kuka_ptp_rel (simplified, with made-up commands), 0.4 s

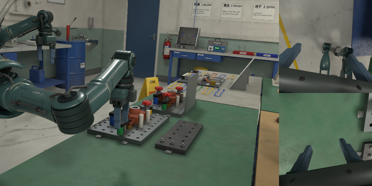R joints 115 89 -95 114 -81 108 89, 337 -430 144, 1 0 -100, 89 45 0, 64. L joints 112 46 -78 96 -70 115 -124, 424 225 264, 0 0 -100, 0 -100 0, 110. Torso joints 272. Base. Camera -293 -1079 467, 72 65 -24, 68 -73 7

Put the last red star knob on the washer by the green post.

R: PTP_REL {A1 -1.09, A2 6.04, A3 1.45, A4 -2.33, A5 -4.55, A6 1.00, A7 -9.16}
SET_base({forward -0.3, left -0.2, turn_left 0.01})
